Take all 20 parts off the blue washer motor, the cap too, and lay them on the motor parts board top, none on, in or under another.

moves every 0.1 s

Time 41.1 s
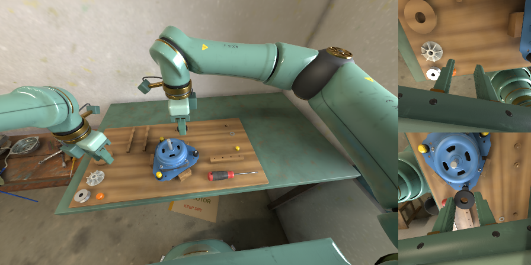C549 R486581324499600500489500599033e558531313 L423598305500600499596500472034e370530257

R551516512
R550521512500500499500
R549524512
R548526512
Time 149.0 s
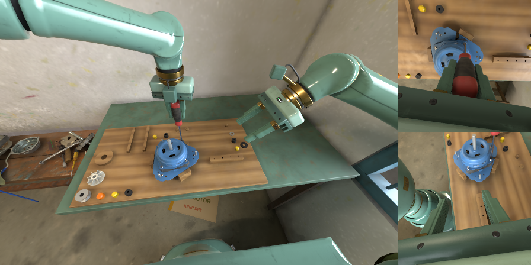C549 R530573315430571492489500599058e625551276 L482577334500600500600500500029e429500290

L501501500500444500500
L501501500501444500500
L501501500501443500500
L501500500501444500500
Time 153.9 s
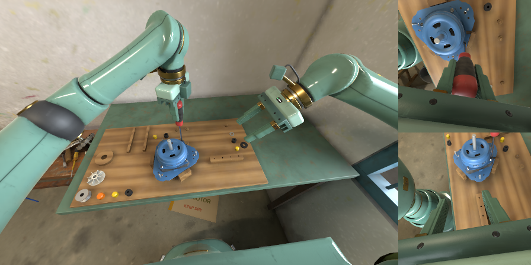C549 R530573315430571492489500599058e625551276 L483577334500600500534500594029e426549299

L501503500499484499500
L500502500500467499500
L500501500500452499500
L500501500500445499500
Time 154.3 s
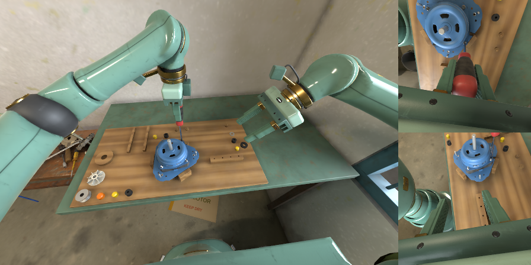C549 R530573315430571492489500599058e625551276 L484576334500600500491500600029e424544299

L500501500500443499500
L500501500500443500500
L500501500499443500500
L499501500499444499500
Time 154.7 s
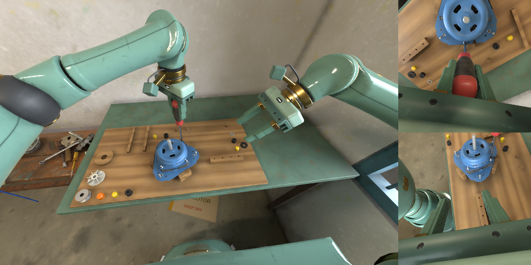C549 R530573315430571492489500599058e625551276 L484577334500600501426499567029e422535299

L499501499500443499500
L500501499500443499500
L500501499499444499500
L500501499499444499500
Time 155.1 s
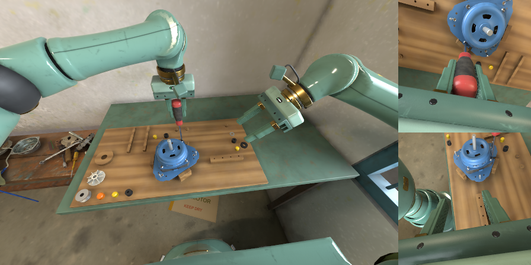C549 R530573315430571492489500599058e625551276 L483577335500600501401500489029e421527297

L500501499499444499500
L500500499500444499500
L500500499500444499500
L501501499500444499500
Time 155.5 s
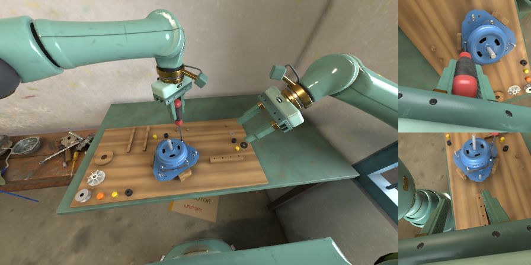C549 R530573315430571492489500599058e625551276 L483577334499600500450500414029e421518296

L501501499500443499500
L501501499501444499500
L500500499501444499500
L500501499501443499500
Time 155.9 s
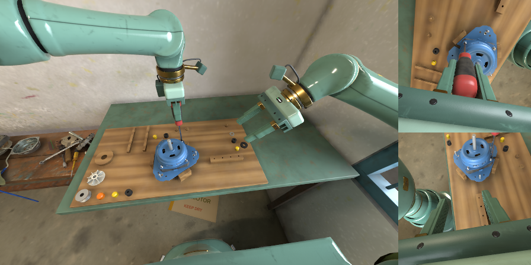C549 R530573315430571492489500599058e625551276 L482577334499600500530500405029e423510294

L501501499501443499500
L501501499500444499500
L501500499500444499500
L501501499500444499500
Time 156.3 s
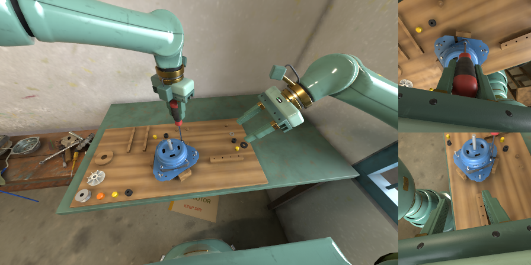C549 R530573315430571492489500599058e625551276 L482577334500600500592500460029e427503291

L501501499501444499500
L502501499500444500500
L502500500500444500500
L501500500500444499500
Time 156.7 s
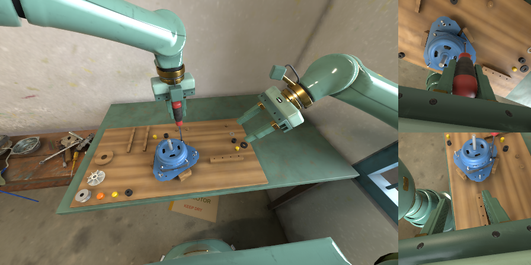C549 R530573315430571492489500599058e625551276 L483577334499600499591501540029e433496287

L501501500501443499500
L501501500501444500500
L501501500500449500500
L501501500500468500500
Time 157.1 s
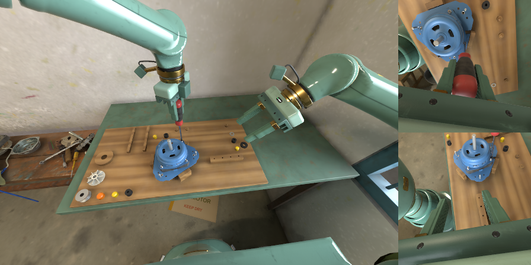C549 R530573315430571492489500599058e625551276 L483577334500600500533501595029e439491284

L500501499500488499500
L500501499
hold
L500499500500501500500
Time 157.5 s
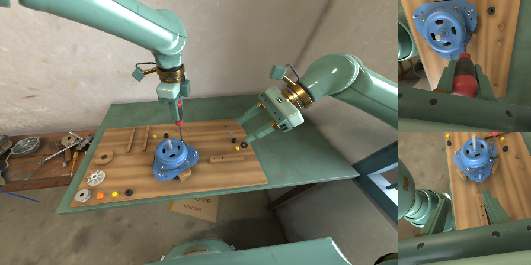C549 R530573315430571492489500599058e625551276 L483577334500600500522500598029e439491284

L501497500500508500500e493504503
L501495499500518500500e484510507
L501496498500535500500e471525515
L499498499500551500500e465537519
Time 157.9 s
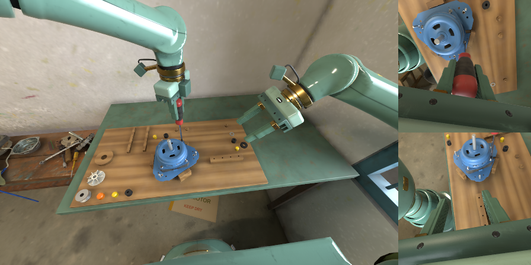C549 R530573315430571492489500599058e625551276 L483575333500600500548501588029e432496288

L497499501500558500500
L498500500500559500500
L500500499500560500500
L500500499500561500500
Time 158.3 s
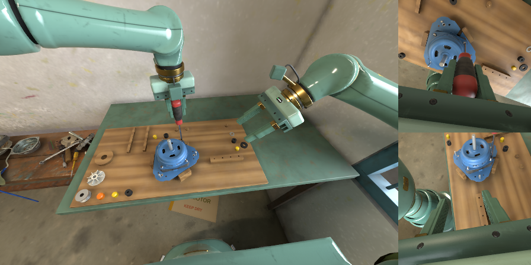C549 R530573315430571492489500599058e625551276 L483575334500600500598500519029e423509293

L499500500500560500500
L499500500500560501500
L500500500500560501500
L500500500500560501500
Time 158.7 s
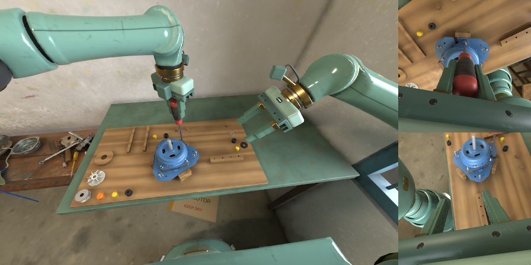C549 R530573315430571492489500599058e625551276 L483575334500600500576500435029e421518295

L499500500500560500500
L500499500500560500500
L500499500500560501500
L501500500500560501500
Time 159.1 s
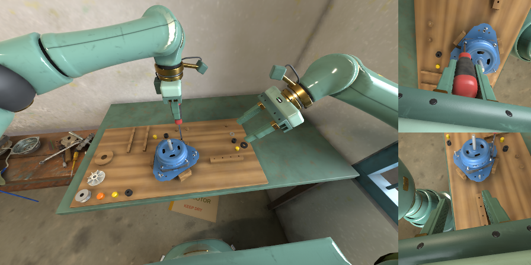C549 R530573315430571492489500599058e625551276 L483575334500600500497500400029e420527297

L501500500500560500500
L500500500500560500500
L500500499500560501500
L501500499500561501500
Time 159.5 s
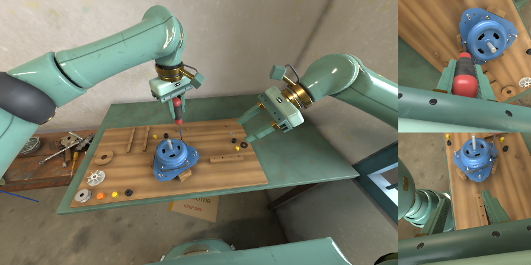C549 R530573315430571492489500599058e625551276 L483575334500600500420500440029e421536298

L502500499500560500500
L501500500500560500500
L501500499500560500500e504508501
L501499499500560500500e501501500
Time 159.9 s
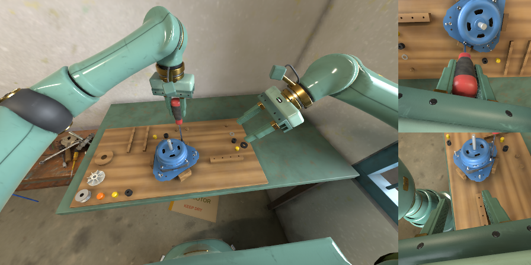C549 R530573315430571492489500599058e625551276 L483575334500600500403500525029e423543299

L501499499500560500500e500499500
L501499498500560500500e500499500
L500499498500561500500e501500501
L500499499500561500500
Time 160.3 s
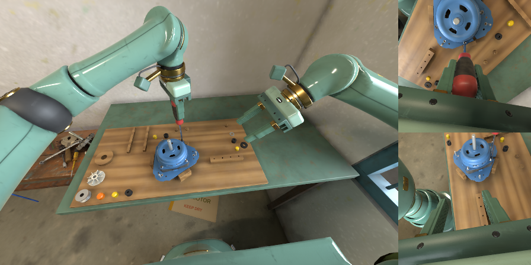C549 R530573315430571492489500599058e625551276 L483575334500600500459500591029e423542299

L500500499500561501500
L500500499500556501500
L500500499500535500500
L500499499500513500500
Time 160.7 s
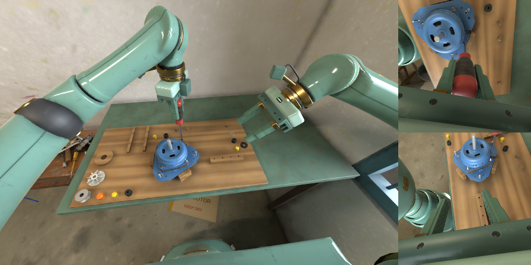C549 R530573315430571492489500599058e625551276 L483575334500600500530500595029e426548299

hold
L500499499
L500500499
L500502499
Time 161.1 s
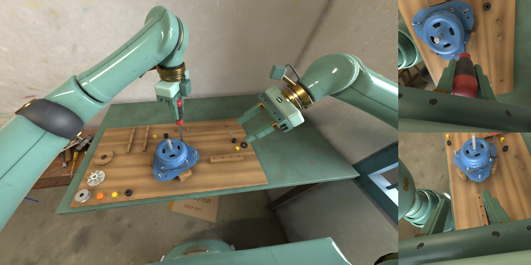C549 R530573315430571492489500599058e625551276 L483575334500600500534500594029e426548299

L499504499
L499505499
L500505499500499500500
L500503499500493500500
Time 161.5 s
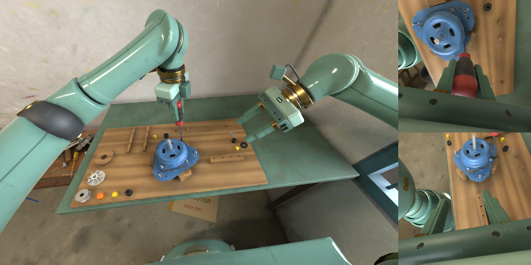C549 R530573315430571492489500599058e625551276 L483576334500600500534500594029e426549299

L500502500500484500500
L500501500499468499500
L500501500500452499500
L501501500500445500500
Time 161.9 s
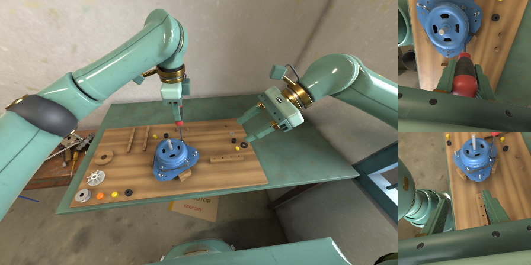C549 R530573315430571492489500599058e625551276 L483576334500600500490500599029e424545299

L500501500500443500500
L500501500500443500500
L499501500500443499500
L499501500499443499500
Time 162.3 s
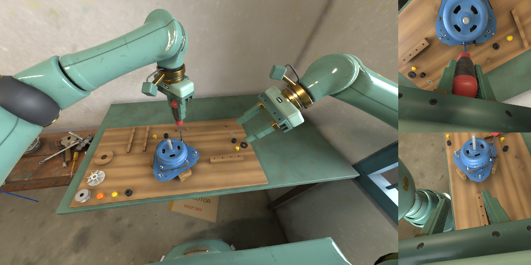C549 R530573315430571492489500599058e625551276 L483576334500600501419500559029e421536298

L500501500499443500500
L500501500499444500500
L500501499500444500500
L499501499500444499500
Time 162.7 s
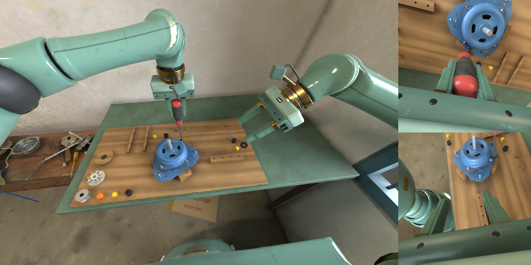C549 R530573315430571492489500599058e625551276 L483576334500600500402500479029e420527297

L499501499500443499500
L500501499500443499500
L500501499500444499500
L501501499500444499500
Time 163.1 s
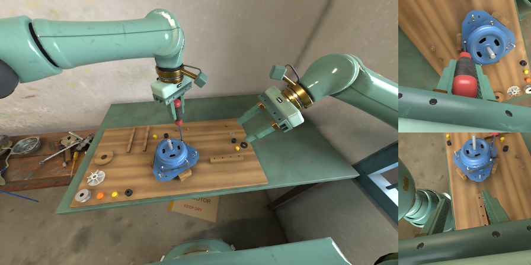C549 R530573315430571492489500599058e625551276 L482576334500600500450500413029e421518296

L501501500500444499500
L501501500500443499500
L501501500500444499500
L500501499501445499500
